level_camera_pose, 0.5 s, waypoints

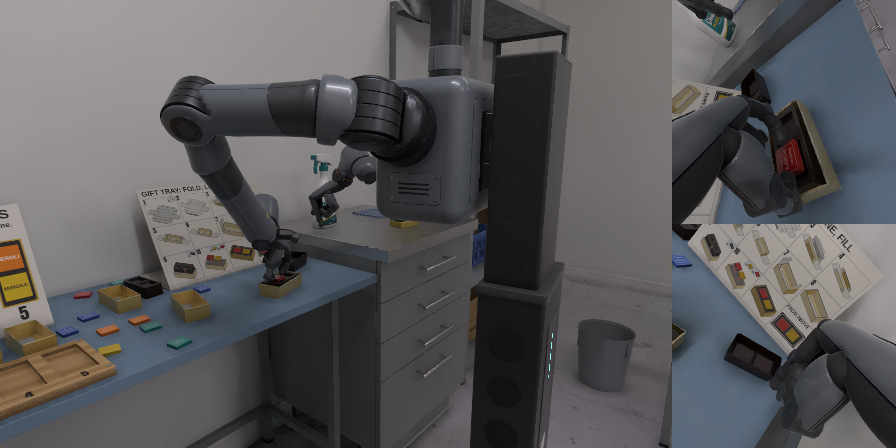R -46 279 1338, 0 100 0, -89 0 45, 0, tips 23 44 80, 23 47 124, 6 44 75, -13 40 67. L -168 385 1140, -19 98 4, -26 -1 -97, 18, tips 17 -22 108, 26 -70 109, 6 -44 68, -13 -41 60. Base. Camera 1229, 0 21 98, 100 2 0
R489570585500600500411500545000t500500500i500500500m500500500r500500500 L458596535481598504474499403018t500500500i500500500m500500500r500500500 B500500500

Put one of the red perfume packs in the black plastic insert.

Ri500499500 L458598535481598504474499403015t500499500i500503499m500500501
